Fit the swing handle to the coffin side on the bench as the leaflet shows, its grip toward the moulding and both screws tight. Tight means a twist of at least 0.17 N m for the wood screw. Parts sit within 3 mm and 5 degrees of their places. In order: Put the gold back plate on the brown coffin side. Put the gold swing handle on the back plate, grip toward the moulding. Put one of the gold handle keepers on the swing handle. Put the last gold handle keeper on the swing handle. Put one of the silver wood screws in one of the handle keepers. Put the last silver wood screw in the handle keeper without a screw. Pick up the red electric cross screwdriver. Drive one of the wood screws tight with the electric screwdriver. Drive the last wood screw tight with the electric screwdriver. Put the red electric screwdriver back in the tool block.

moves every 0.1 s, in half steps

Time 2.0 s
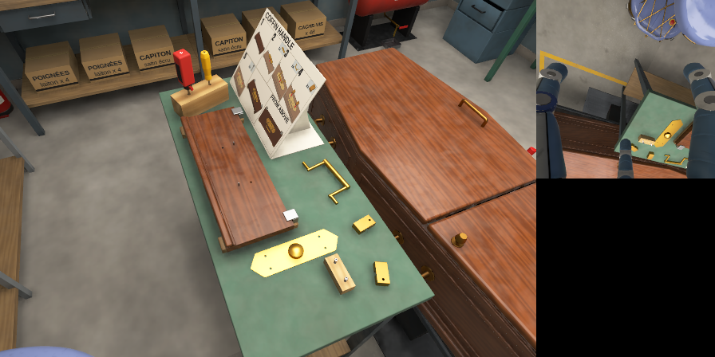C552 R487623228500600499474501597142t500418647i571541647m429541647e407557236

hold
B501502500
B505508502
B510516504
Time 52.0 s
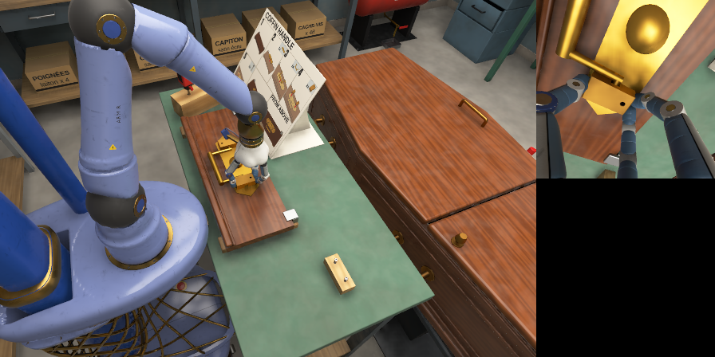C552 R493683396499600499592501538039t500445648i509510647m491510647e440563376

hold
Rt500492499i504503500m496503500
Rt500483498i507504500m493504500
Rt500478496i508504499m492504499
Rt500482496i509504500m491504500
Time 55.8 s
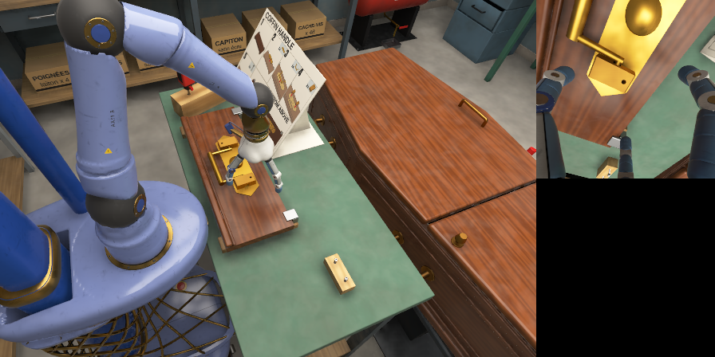C552 R497676392499600499593501536130t500428647i564537647m436537647e440561370

R565506422500524500500t500507500i490494500m510494500
R569506417501530498500t500505500i490494500m510494500e542516520
R569508415501532498500t500505500i490494500m510494500
R569508417498532499500t500506500i490494500m510494500
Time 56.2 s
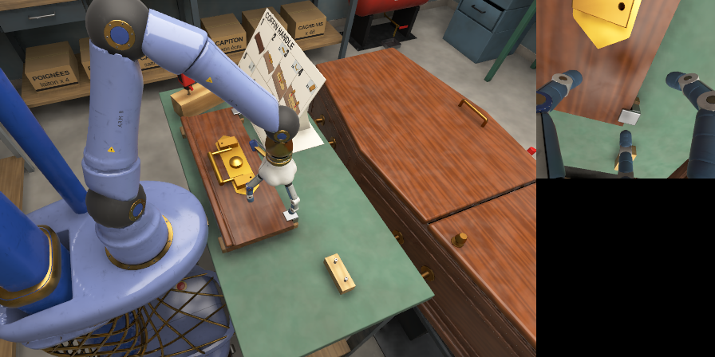C552 R511677376499600500599501517107t500435647i552530647m448530647e448564374

R569508415498534499500t500507499i490494500m510494500
R569508417498536499500t500508499i490494500m510494500
R569508417501536498500t500508500i490494497m510494497
R567508416501536498500t500509500i490494492m510494492
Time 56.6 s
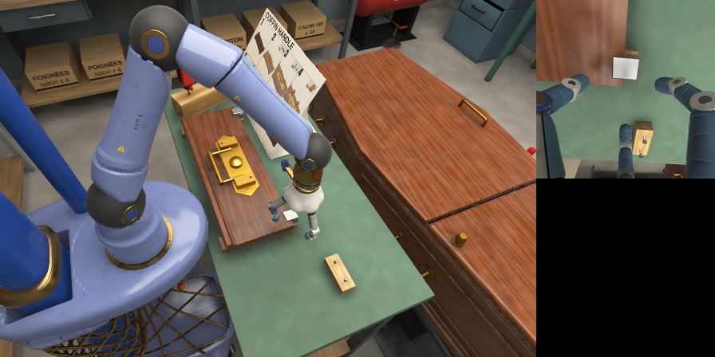C552 R526679358499600500600501492082t500445647i540523646m460523646e462570375

R567506414499536497500t500509500i490494489m510494489
R567506414499534497500t500509500i489494489m510494489e570542491
R569506417499532497500t500511494i490495493m510494493
R569508417498528499500t500512489i490495496m509495496
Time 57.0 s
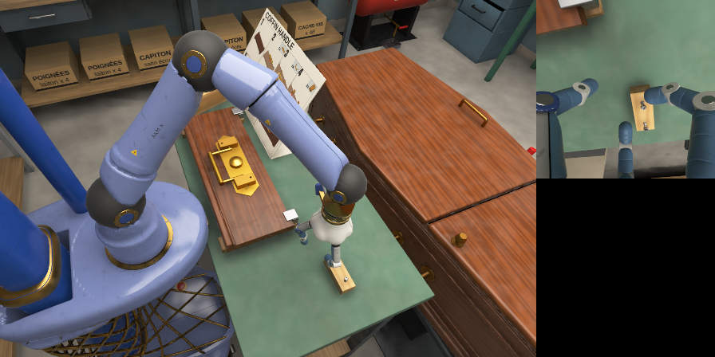C552 R540680341499600500594501467054t500456646i527515634m473515634e477579373

R564508420500526500500t500512487i492495499m508495499
R554506431501518498500t500511491i495497499m505497499
R540504448499510497500t500509496i496497500m505497500
R521502473499504497500t500507499
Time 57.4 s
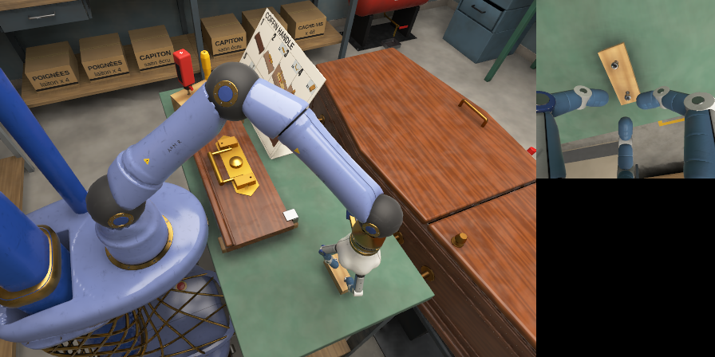C552 R551682326498600500589502455033t500471633i519511633m481511633e489587366

Rt500505500i498499500m502499500
R502498501t500505500
Rt500503499i499500499m501500499
R500502500t500504498i495497497m505497497
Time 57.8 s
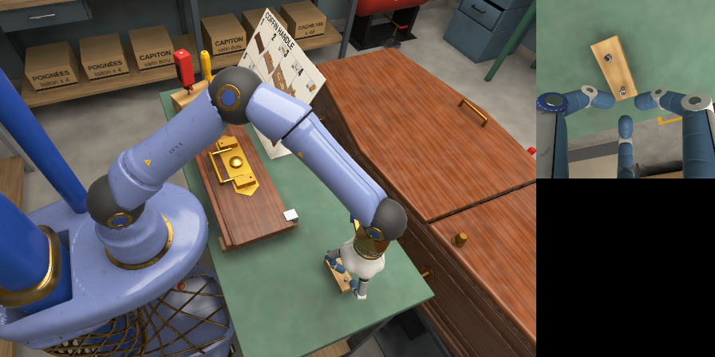C552 R553682325499600500589501454026t500477633i517510633m483510633e490588365

R494518504t500501499i499499499m501500499
R491532508t500503499i495497498m505497498
R493536508t500501501i502501501m497501501
R497530503i502502502m497501502
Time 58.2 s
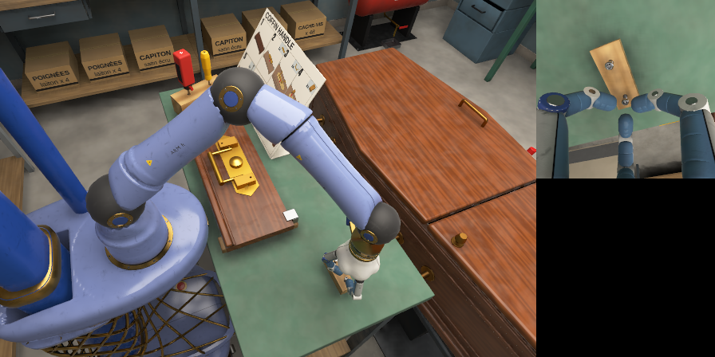C552 R551687326499600500589501454018t500480632i514508631m486508631e491589366

R498524499e509514505
R501520498i502501501
hold
R500504500
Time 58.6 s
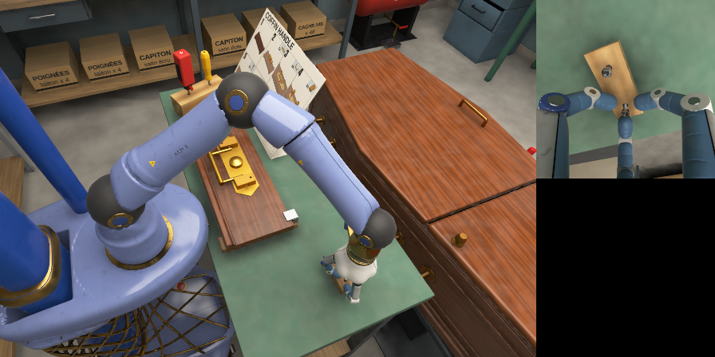C552 R551691326499600500589501454023t500480632i517510633m483509633e492591366

hold
hold
Rt500503500i497499500m503499500
Rt500505500i496498500m505498500
Rt500505500i496498500
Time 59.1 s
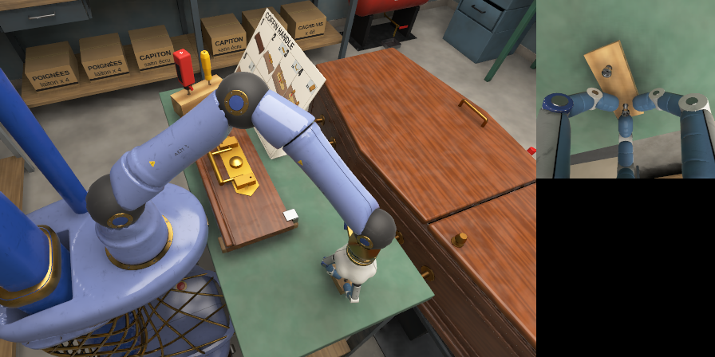C552 R551691326499600500589501454017t500483632i515509633m486508633e492591366

Rt500504500i496497500m505497500
Rt500504500i496497500m505497500
Rt500504500i496497500m505497500
Rt500504500i495498500m505497500
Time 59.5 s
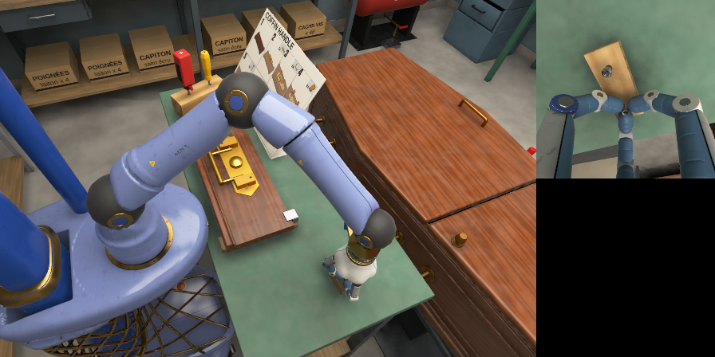C552 R551691326499600500589501454007t500488632i510506633m491505633e492591366

Rt500504500i495498500m505497499
Rt500500499i499500499m501499499
Rt500502498i497498497m503498497
Rt500502498i496497496m504498496
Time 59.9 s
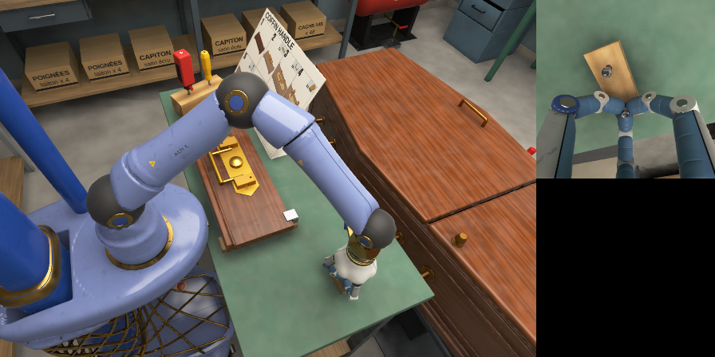C552 R551691326499600500589501454002t500490632i508505632m493504632e492591366

hold
hold
R500486500m504498498
R500472500i497499498
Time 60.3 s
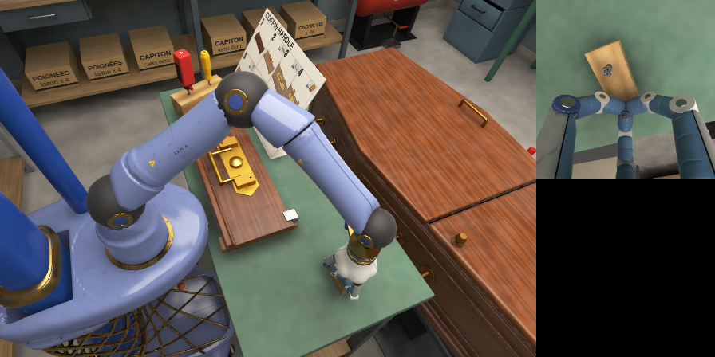C552 R551690326499600500589501454001t500491631i507504632m494503632e492591366

R500464500
R498462499t500502499
R498462499
R500462500
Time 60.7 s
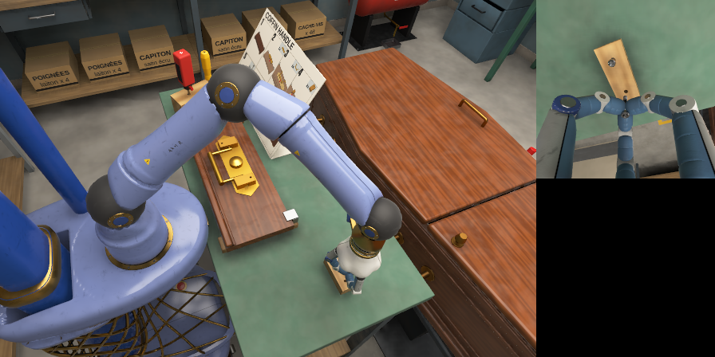C552 R551682326500600500589500454001t500491632i507504632m494503632e489587366

R500474500
hold
hold
hold
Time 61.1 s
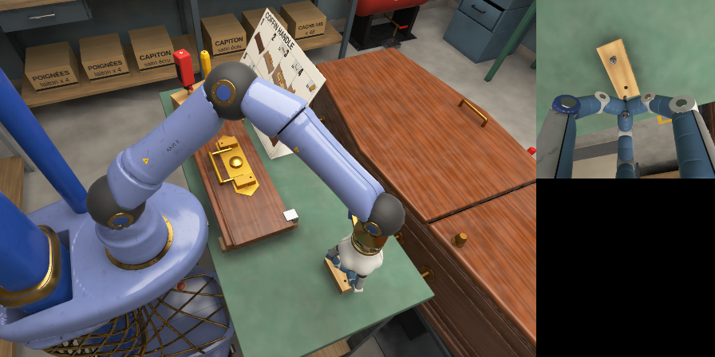C552 R551680326499600500589501454001t500491632i507504632m494503632e488586366

R483498522
R462496547500502500500
R445494568500504500500e447464542
R438492577e437462545
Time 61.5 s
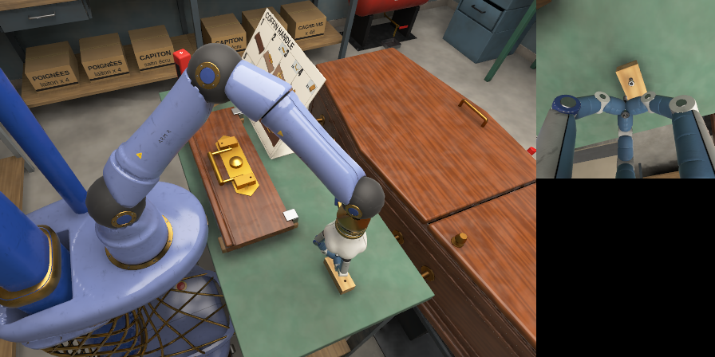C552 R543679337500600500588500453001t500491632i507504632m494503632e481581371

R433492584500504500500e432462543
R431492585
R430492587501504503500
R432492587501504503500
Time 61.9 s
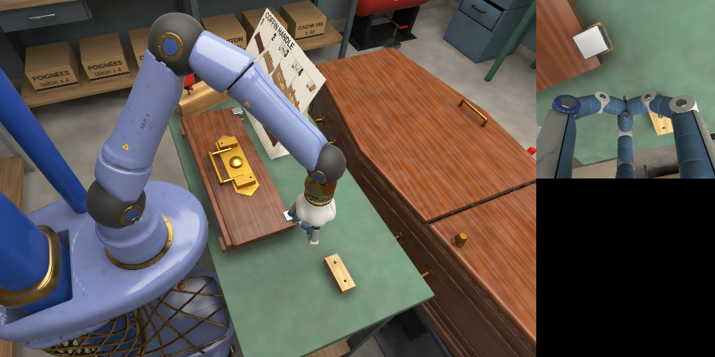C552 R529677354500600500587500450001t500491632i507504632m494503632e466573378

R433494586499506502500
R433494586
R433492586501504503500e431480514
R433492584501506503500
